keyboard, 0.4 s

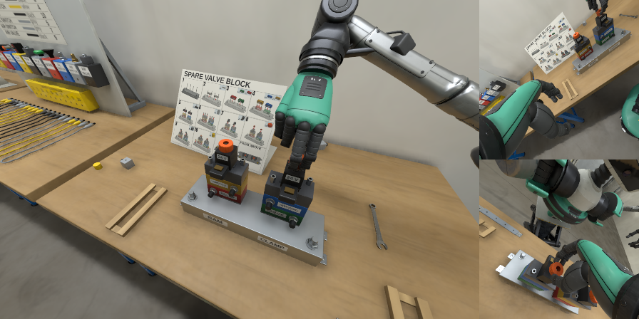R 117 195 240, -1 100 -1, -39 -1 -92, 23, tips 14 29 124, 24 66 125, 7 68 125, -10 43 56, -22 41 51. L -347 125 46, 0 100 -1, -40 -1 -91, 55, tips 15 -12 124, 24 -81 125, 6 -82 126, -9 -40 66, -22 -39 59. Base. Camera 428, 2 65 76, 100 -2 0

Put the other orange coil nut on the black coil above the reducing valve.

R> f5 w1 x15
